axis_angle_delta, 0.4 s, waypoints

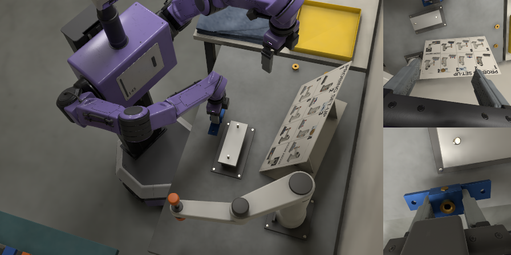R 365 126 909, 0 0 -100, 44 -90 0, 52. L 546 216 1339, 0 0 -100, 0 100 0, 94. Base. Camera 950 -423 2361, -38 27 -89, 73 68 -10

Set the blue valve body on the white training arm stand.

right position: 9.1 -3.7 5.7; rotation: -0.04 0.00 -1.00 1.1; gripper: 4.1
left position: 0.0 -0.1 0.0
base: 0.0 0.0 0.0
